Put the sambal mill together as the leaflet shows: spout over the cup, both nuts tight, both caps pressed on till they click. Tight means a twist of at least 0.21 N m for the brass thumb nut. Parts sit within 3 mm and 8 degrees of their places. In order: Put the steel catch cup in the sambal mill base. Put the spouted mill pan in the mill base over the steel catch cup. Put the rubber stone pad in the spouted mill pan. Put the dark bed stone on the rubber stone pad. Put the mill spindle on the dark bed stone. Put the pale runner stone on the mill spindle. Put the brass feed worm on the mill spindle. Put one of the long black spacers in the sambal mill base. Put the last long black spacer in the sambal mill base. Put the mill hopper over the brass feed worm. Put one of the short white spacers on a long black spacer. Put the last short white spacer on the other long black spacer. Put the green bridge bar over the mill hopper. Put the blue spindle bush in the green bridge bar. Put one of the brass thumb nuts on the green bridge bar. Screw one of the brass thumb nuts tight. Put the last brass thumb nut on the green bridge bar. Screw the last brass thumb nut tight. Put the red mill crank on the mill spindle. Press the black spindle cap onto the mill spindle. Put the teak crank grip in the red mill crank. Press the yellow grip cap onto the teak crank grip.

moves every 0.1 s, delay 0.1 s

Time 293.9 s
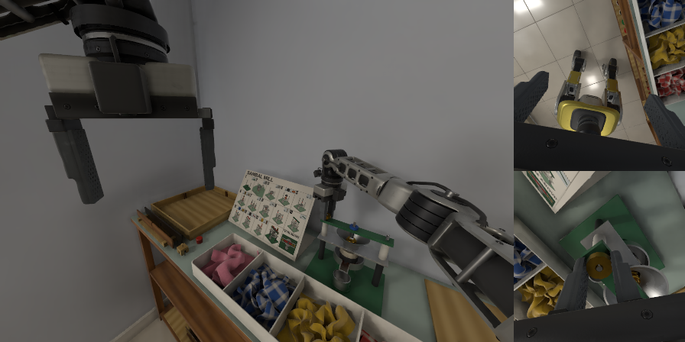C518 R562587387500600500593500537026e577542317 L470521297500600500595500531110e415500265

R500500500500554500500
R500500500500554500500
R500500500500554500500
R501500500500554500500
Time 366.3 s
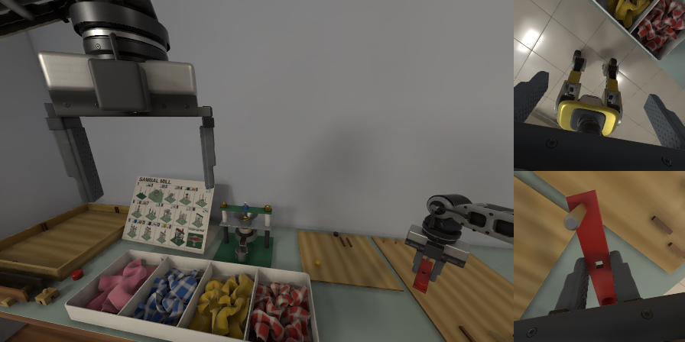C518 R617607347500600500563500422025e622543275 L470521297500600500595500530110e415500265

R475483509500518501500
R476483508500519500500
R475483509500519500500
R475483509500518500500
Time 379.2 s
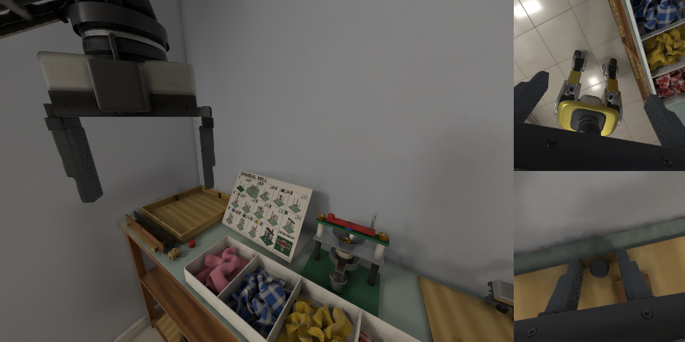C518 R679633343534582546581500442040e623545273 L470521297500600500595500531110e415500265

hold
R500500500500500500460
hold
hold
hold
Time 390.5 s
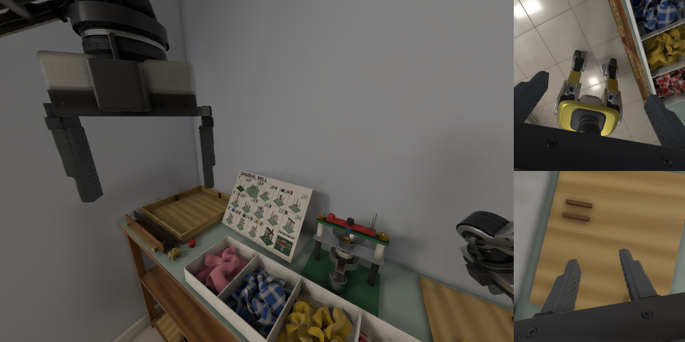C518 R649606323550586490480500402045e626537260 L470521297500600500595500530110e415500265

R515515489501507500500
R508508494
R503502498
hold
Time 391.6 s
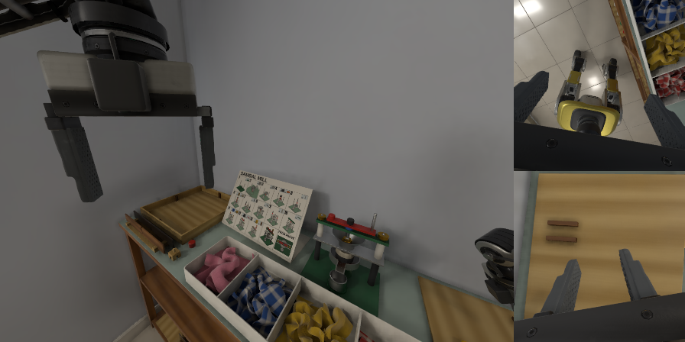C518 R657613318548586485470501405045e626537260 L470521297500600500595500531110e415500265

hold
B496500497
B487500489
B473501478
R502500497 B460501467
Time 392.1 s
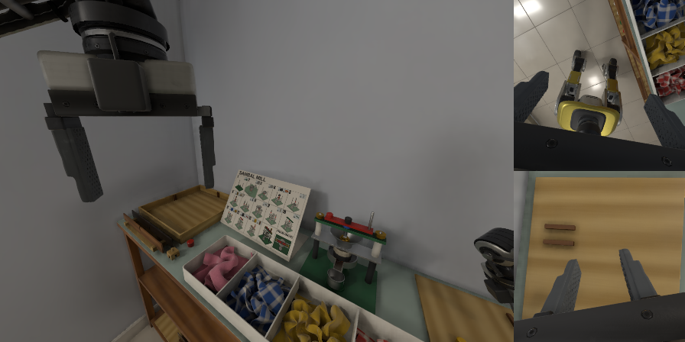C518 R657613318548586485470500405045e627537259 L470521297500600500595500530110e415499265

R502500496 B450502459
B443502454
R500500499 L501500500 B440502452
B442503452
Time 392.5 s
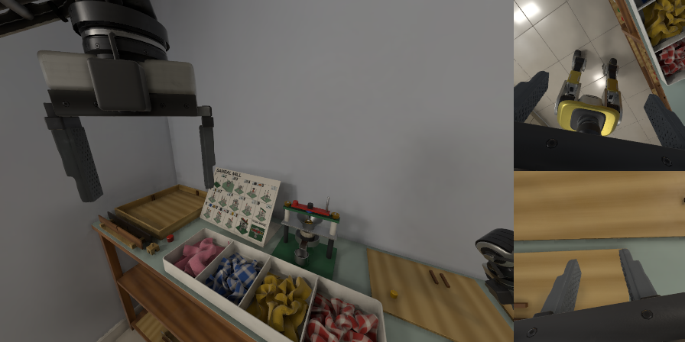C518 R657613317548586485470500405045e626537259 L470521297500600500595500530110e415499265

L500500500 B447503456
B454502462
B465501471
R499500502 B478500481
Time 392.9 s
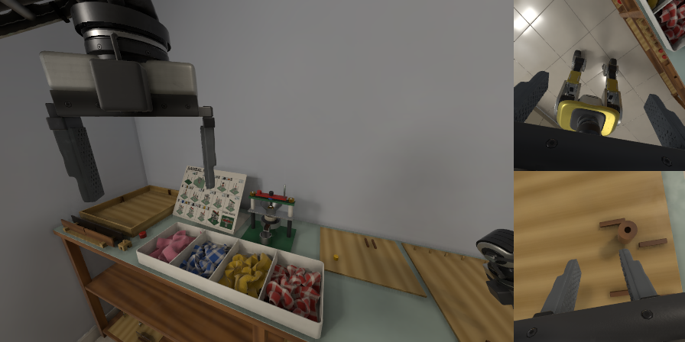C518 R657613318548587485470501405045e626537260 L470521297500600500595500531110e415500266

R499500503499501500500 L498501502 B491500492
R498500503
hold
hold
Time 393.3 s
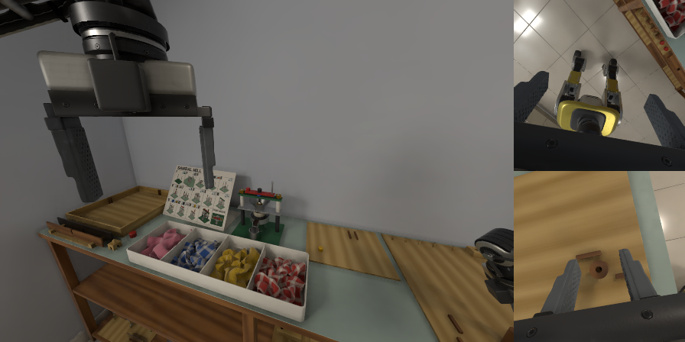C518 R657613318548587485469500405045e626537260 L470521297500600500595500531110e415500265

hold
hold
hold
R500510502
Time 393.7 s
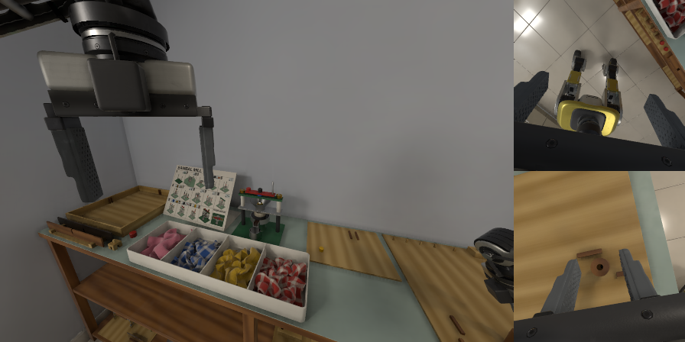C518 R656613318548586484469500405045e626537260 L470521297500600500595500530110e415500265

R500521504500499500500
R500525504
R500523502
R500518500
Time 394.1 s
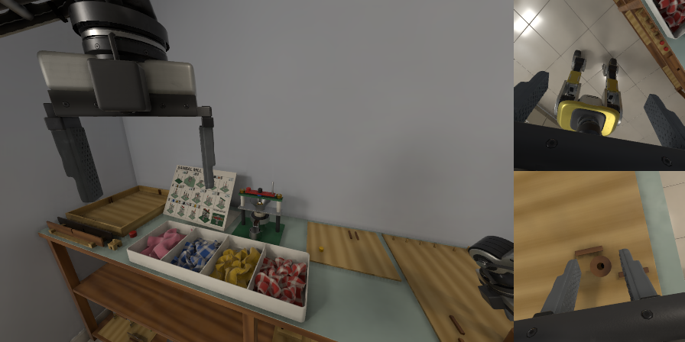C518 R657620319548586485470500405045e625539264 L470521297500600500595500531110e415500265

R500513500
R499510500
R499507500
R500503500
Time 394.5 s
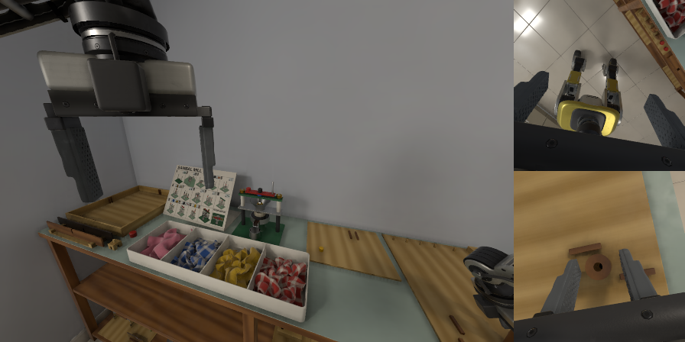C518 R656627319548586485470500405045e625540267 L470521297500600500595500530110e415500265

R500501500
hold
hold
R500500500500499500460
R500500500500499500460
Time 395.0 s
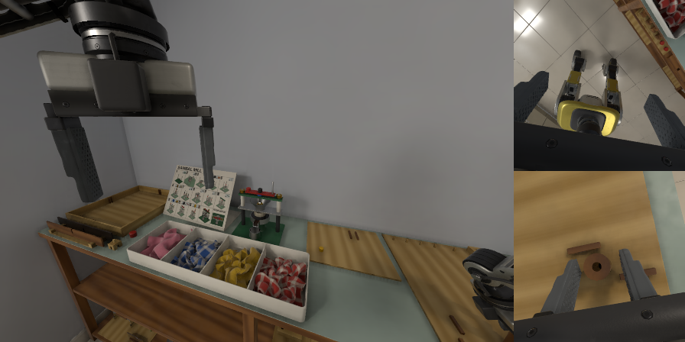C518 R656628319548586485470500405045e625541267 L470521297500600500595500531110e415500265

R500500500500500500473
hold
R500498500
R500488500
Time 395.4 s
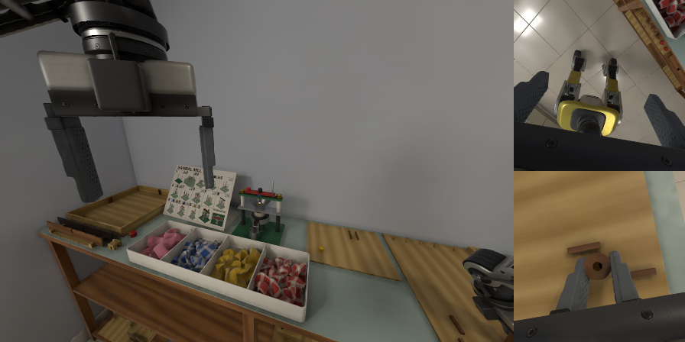C518 R656628319548586485470500405024e625541267 L470521297500600500595500531110e415500265

R499477502500498500500
R489470507500494500500
R477467513500490500500
R468470517500488500500
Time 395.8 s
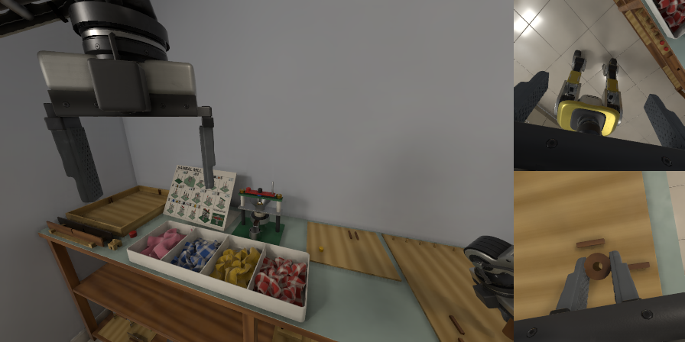C518 R653617321549587489477500403024e626538263 L470521297500600500595500530110e415500265

R463474520500487500500
R460475521499487500500
R459475522499487500500
R460475522500487500500
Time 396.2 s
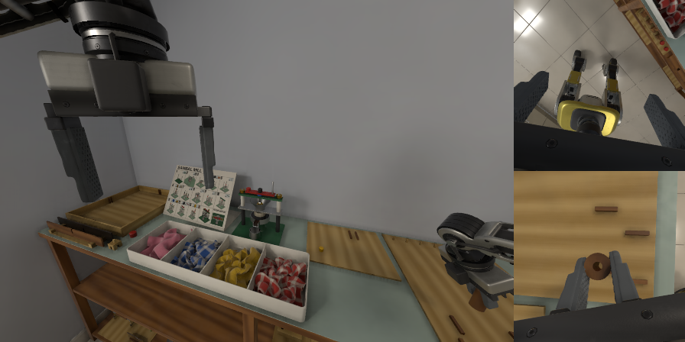C518 R636605330550586498496500400024e626538263 L470521297500600500595500531110e415500265

R460475522500487500500
R460474521500487500500
R459475521500488500500
R459475521500487500500
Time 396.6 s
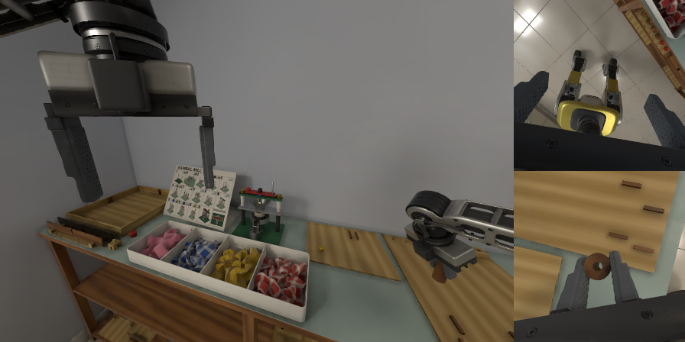C518 R618593339550586508517500401024e624540269 L470521297500600500595500530110e415500265

R460476522500487500500
R461476522500487500500
R460476521500487500500e486502529
R460475521500487500500e484498530
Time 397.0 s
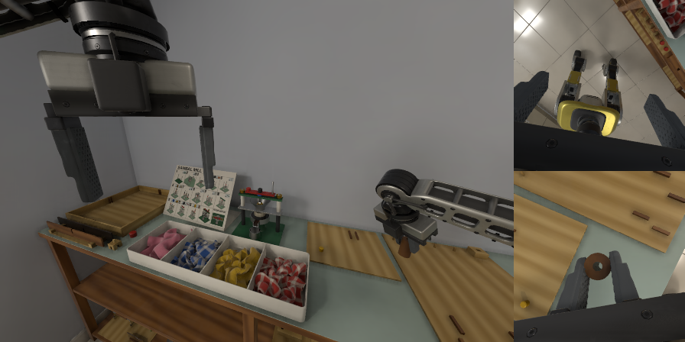C518 R600582349547586518536500407024e619543281 L470521297500600500595500530110e415500265

R460475522500487500500
R459475522500487501500
R458475522500487500500
R459475522500487500500
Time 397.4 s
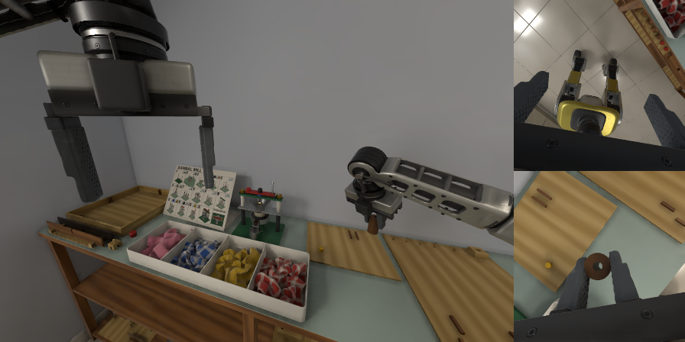C518 R581571358542587527554500416024e611542294 L470521297500600500595500531110e415500265

R460476522500487500500e474485524
R463477520500488500500e476479520
R467479517501490500500e479478515
R474484513501492501500e485481509
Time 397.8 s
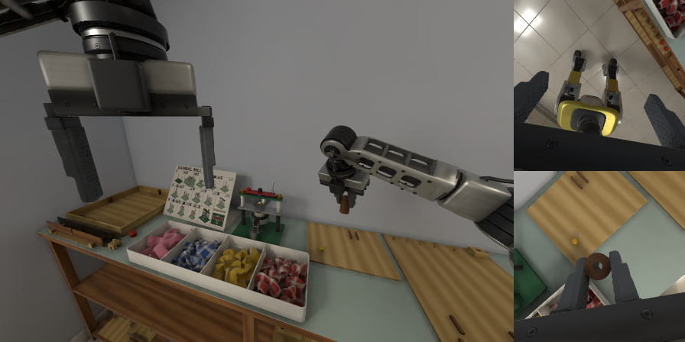C518 R564560367537587534569499427024e599536305 L470521297500600500595500530110e415500265

R482489509500494500500e489484505
R491494504500496500500
R497498501
hold
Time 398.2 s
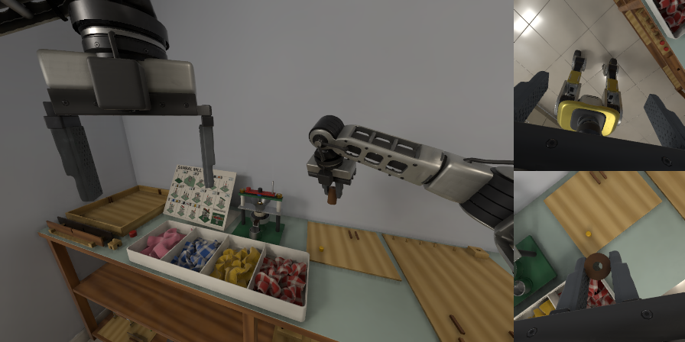C518 R557556370534587537574500433024e594529308 L470520297500600500595500531110e415499265

hold
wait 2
B504500502
B514500507
B528500514
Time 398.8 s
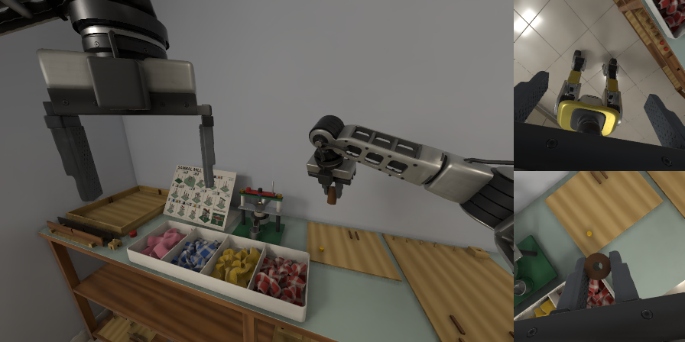C518 R557556370534587537574500433024e594529308 L470520297500600500595500530110e415499266

B541501521
R498502503 B551501526
B556501528
B558502529
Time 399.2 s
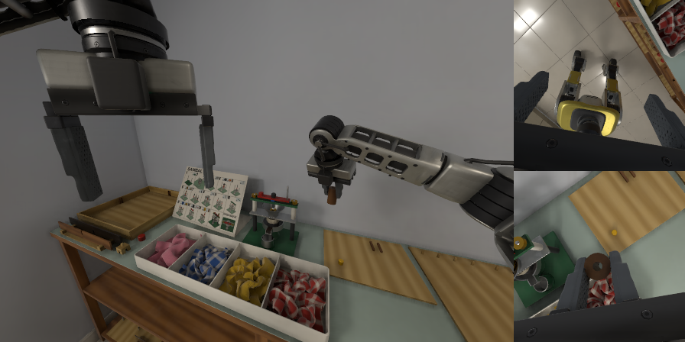C518 R557556370534587537574500433024e594529308 L470520297500600500595500531110e415499265

B556502528
B549501525
B539501520
B527501514
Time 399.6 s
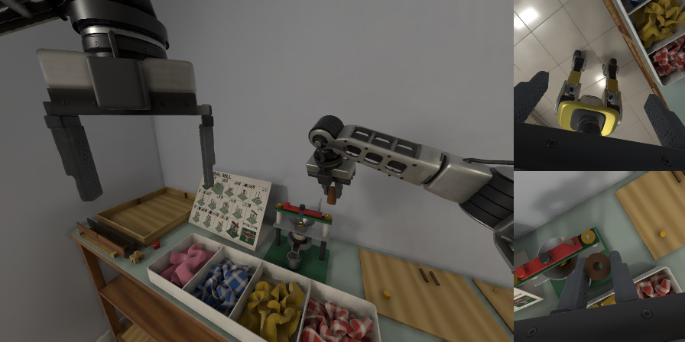C518 R557556370534587537574499433024e594529307 L470521297500600500595500531110e415499265

R502498498 B513500507
hold
hold
hold
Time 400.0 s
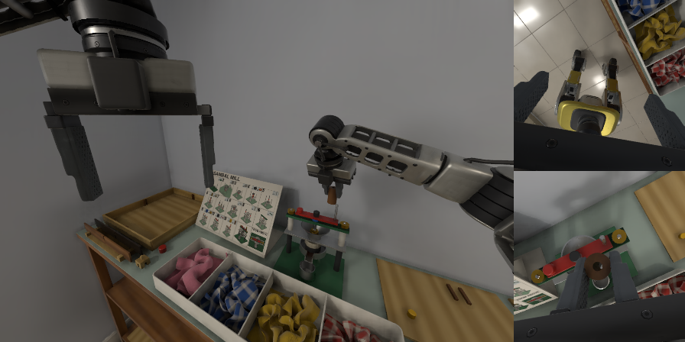C518 R558556370534587537574499433024e594529307 L470521297500600500595500530110e415499265

hold
hold
hold
R508500508
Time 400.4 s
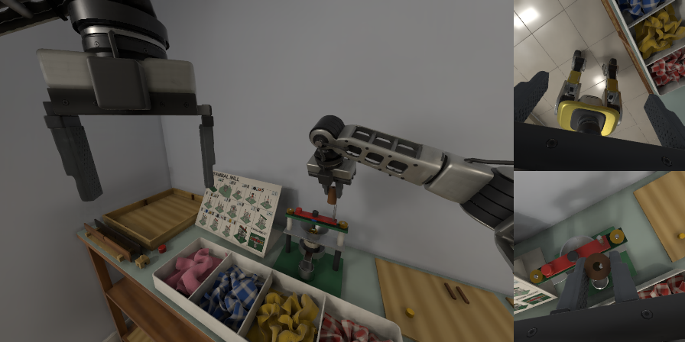C518 R558556370534587537574500433024e594529308 L470520297500600500595500531110e415499265

R515500516500501500500
R516503516
R513506512
R508508507501501500500
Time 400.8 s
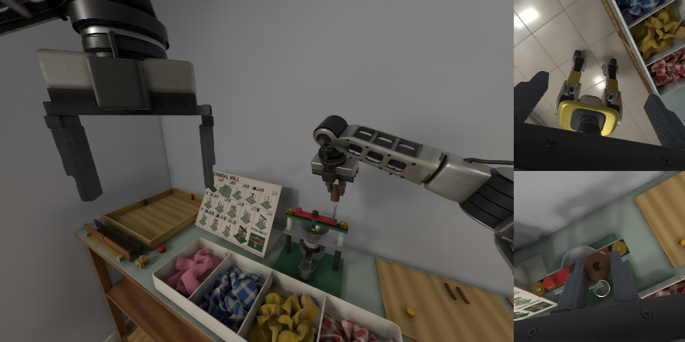C518 R562556375534587536574500432024e594530308 L470520297500600500595500530110e415499265

R503509503
R501508501
R500506500
R500504500
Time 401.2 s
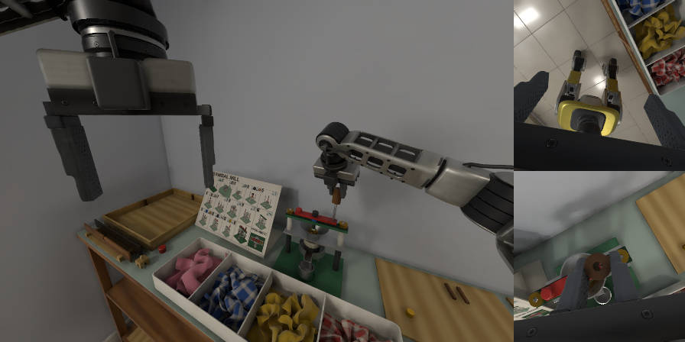C518 R565560377534586537573500432024e595531308 L470520297500600500595500530110e415499265

R500503500
R501502500
R501501501
R499501501
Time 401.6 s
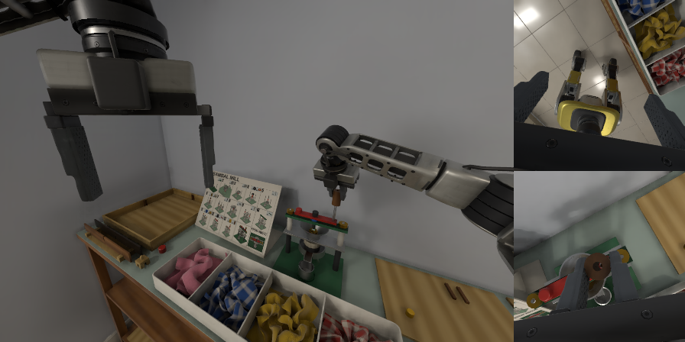C518 R565562377534586537573500432024e595532307 L470520297500600500595500531110e415499265

R497501500
R498500499
R500500497
R501501499
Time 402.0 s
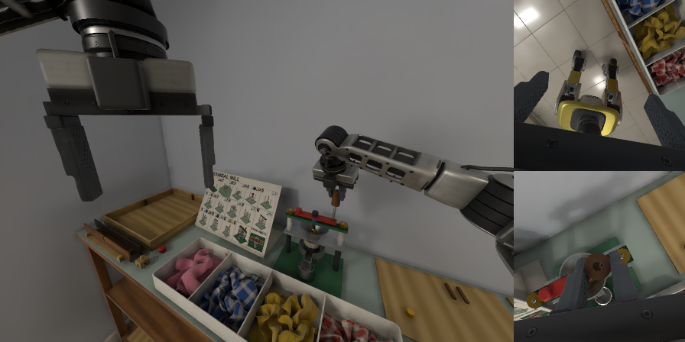C518 R564562378534586537573500432024e595532308 L470520297500600500595500531110e415499265

R502501502
R501503502
R499505500
R499504499
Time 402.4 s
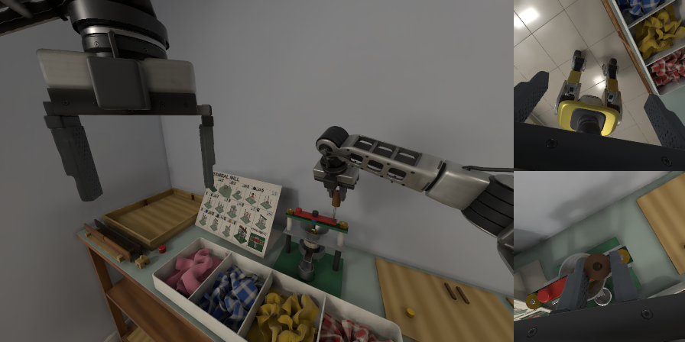C518 R565562378534587537573500432024e595532307 L470520297500600500595500531110e415499265

hold
hold
R500508500
R500516501
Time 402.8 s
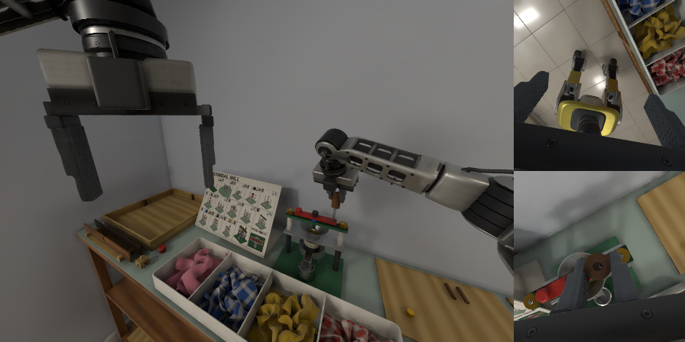C518 R565564377534587537573500432024e595533307 L470520297500600500595500530110e415499265

R500521501
R500521500
R500517500
R501513500
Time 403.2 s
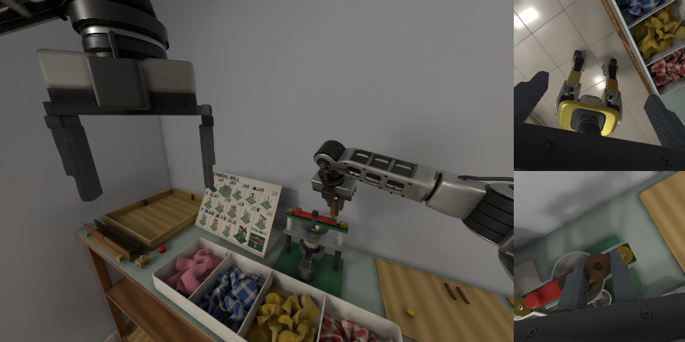C518 R564572378534586537573500432024e596536307 L470520297500600500595500530110e415499265

R500510499
R500508499
hold
hold
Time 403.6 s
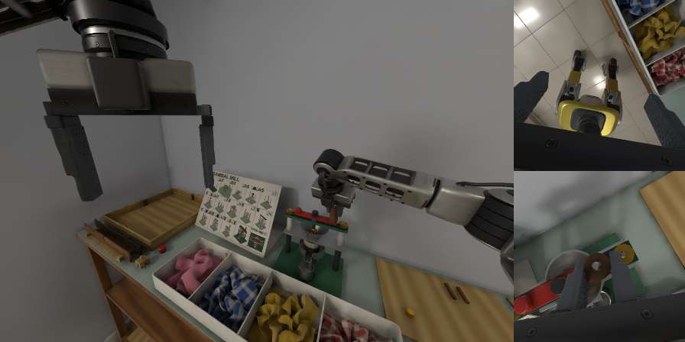C518 R565577377534586537573500432024e597537307 L470520297500600500595500530110e415499265

hold
R500500500500500500516
hold
hold
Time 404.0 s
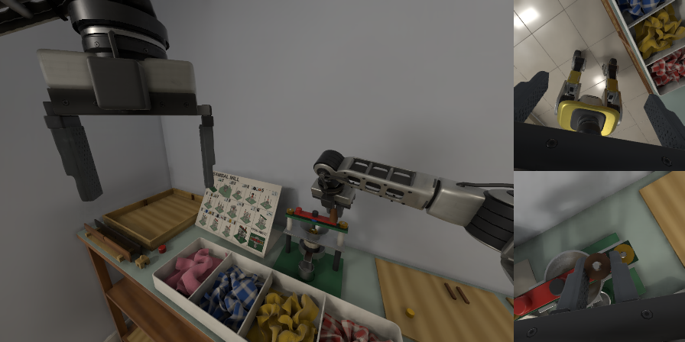C518 R565577377534586537573500432033e597538307 L470520297500600500595500531110e415499265

hold
R500493500
R500482500
R503471497499500501500
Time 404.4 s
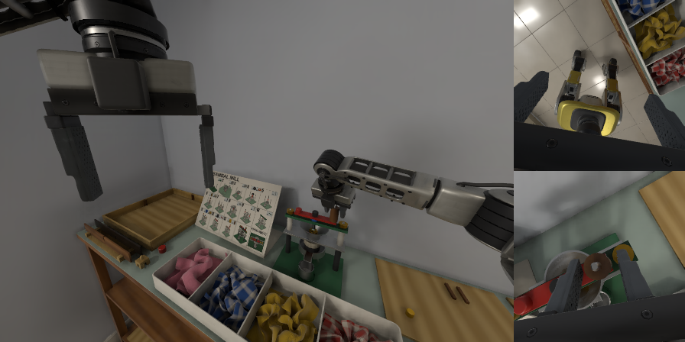C518 R565576377534586537573500432040e597537307 L470520297500600500595500531110e415499265

R510465491497500503500
R521471481495500505500
R531489471494500506500
R533511468493500506500
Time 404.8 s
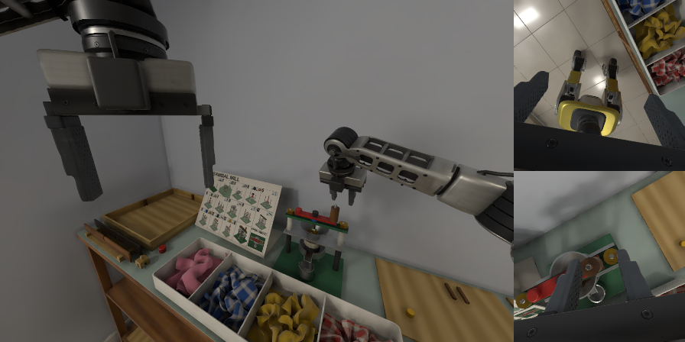C518 R570563373530589533573501432040e600533304 L470520297500600500595500531110e415499265

R529530471493500506500
R525541475493500506503
R523544477493500506500
R523543477493500506495
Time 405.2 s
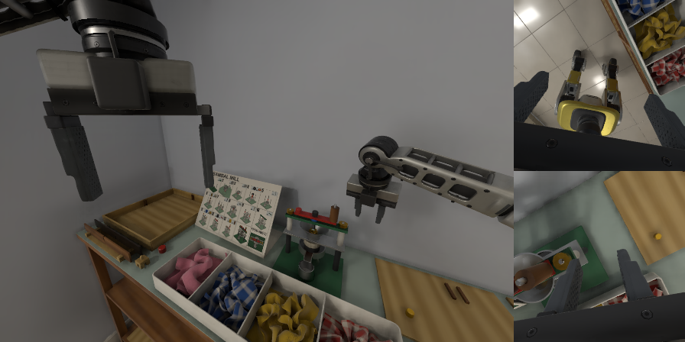C518 R583573360522595524573500432043e613538291 L470520297500600500595500530110e415499265

R524543476493500506500
R524544477493500507500
R524544477493500507500
R524542478494500506500
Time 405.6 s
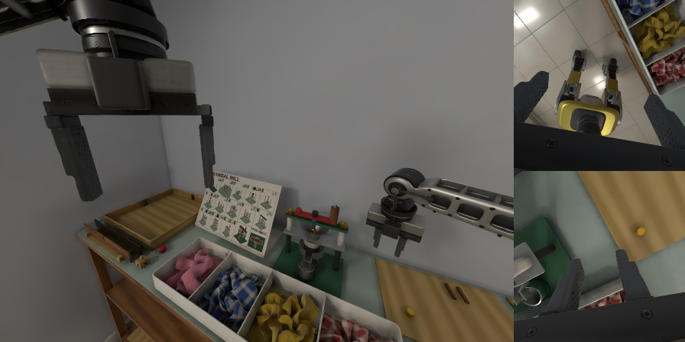C518 R593593350513598513573500432038e620541279 L470520297500600500595500531110e415499265

R523541478494500506500
R520536481494500506500
R516529485496500504500
R512521488497500503500
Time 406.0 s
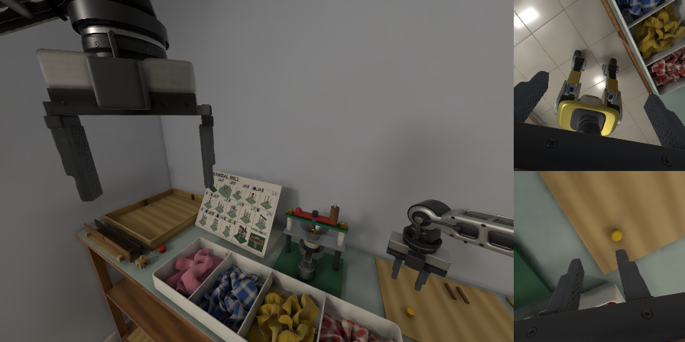C518 R603611341503600504573500432038e623542271 L470520297500600500595500530110e415499265

R509515491498500502500
R505509495499500501500
R502503498
hold
